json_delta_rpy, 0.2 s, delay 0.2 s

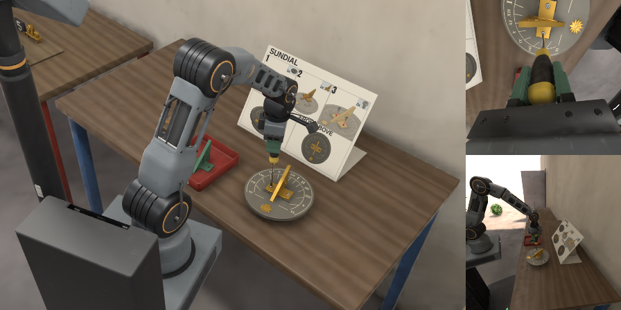R 472 -134 1055, 1 -1 -100, -98 -18 0, 29. Base. Camera -570 -413 1982, 69 27 -67, 39 -92 3

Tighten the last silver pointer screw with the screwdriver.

{"arm": {"position": {"x": 0.7, "y": -0.9, "z": 2.0}, "rotation": {"roll": 0.0, "pitch": 0.2, "yaw": -18.3}, "grip": 0.00}}
